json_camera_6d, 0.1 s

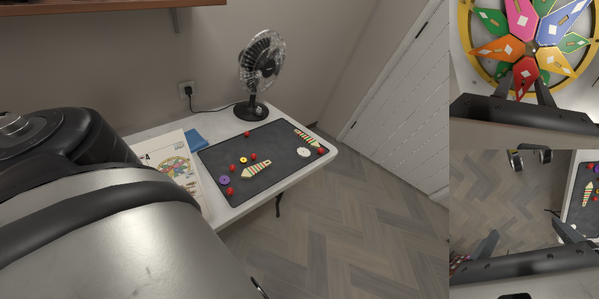R 338 49 132, 0 70 72, -66 -54 52, 110. L -584 82 571, 0 70 72, 48 63 -61, 46. Base. Head 49 46. Camera 1267, 0 -70 -72
{"right": {"position": [0.338, 0.049, 0.132], "rotation": [-0.751, 0.474, -0.460, -0.660, -0.539, 0.523], "gripper": 0.110}, "left": {"position": [-0.584, 0.082, 0.571], "rotation": [0.877, -0.345, 0.335, 0.480, 0.629, -0.611], "gripper": 0.046}, "base": [0.000, 0.000, 0.000], "head": [0.849, 0.800]}

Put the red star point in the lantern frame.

{"right": {"position": [0.338, 0.049, 0.132], "rotation": [-0.751, 0.474, -0.460, -0.660, -0.539, 0.523], "gripper": 0.110}, "left": {"position": [-0.581, 0.085, 0.573], "rotation": [0.877, -0.345, 0.335, 0.481, 0.629, -0.611], "gripper": 0.036}, "base": [0.000, 0.000, 0.000], "head": [0.848, 0.800]}
